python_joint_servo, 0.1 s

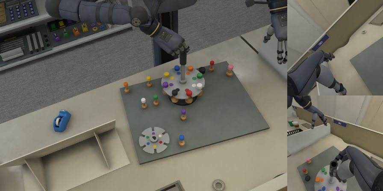R joints 105 56 -102 123 93 -38 48, 447 -60 299, -24 45 -86, 87 50 3, 10, tips 15 30 124, 15 66 125, 6 45 62, -10 43 56, -22 42 51. L joints 62 47 -39 109 51 -97 41, 571 250 302, 0 0 -100, -100 0 0, 96, tips 15 12 123, 21 -106 124, 4 -106 125, -13 -107 122, -28 -104 102. Torso joints 680. Camera 1249 -313 1045, -63 6 -77, 21 97 -10
right.servo_j([1.832, 0.971, -1.784, 2.150, 1.630, -0.663, 0.845])
right.gripper.move(0.010)
right.move_thumb(0.015, 0.030, 0.124)
right.move_index(0.015, 0.066, 0.125)
right.move_middle(0.006, 0.045, 0.062)
right.move_ring(-0.010, 0.043, 0.056)
right.move_little(-0.022, 0.042, 0.051)
left.servo_j([1.077, 0.812, -0.687, 1.906, 0.896, -1.689, 0.715])
left.gripper.move(0.096)
left.move_thumb(0.015, 0.012, 0.123)
left.move_index(0.021, -0.106, 0.124)
left.move_middle(0.004, -0.106, 0.125)
left.move_ring(-0.013, -0.107, 0.122)
left.move_little(-0.028, -0.104, 0.102)
torso.move(0.680)

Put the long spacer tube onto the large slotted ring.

right.servo_j([1.819, 0.972, -1.791, 2.154, 1.609, -0.651, 0.852])
right.gripper.move(0.000)
right.move_thumb(0.017, 0.050, 0.118)
right.move_index(0.018, 0.047, 0.119)
right.move_little(-0.021, 0.041, 0.051)
